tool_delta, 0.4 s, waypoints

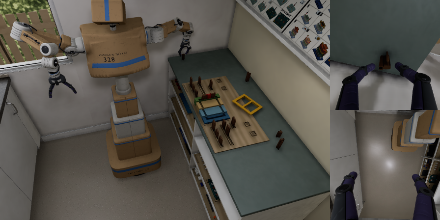R -638 1050 1140, 0 100 0, 96 0 26, 126, tips 0 -74 146, 0 74 147. L 163 1331 1983, -7 99 11, -83 0 -55, 46, tips 0 31 146, 0 -31 146. Base. Camera 1390, 0 72 69, 100 1 0

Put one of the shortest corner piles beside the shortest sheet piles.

R500500500 L501500505500499499501t500501500i500500500 B500500500
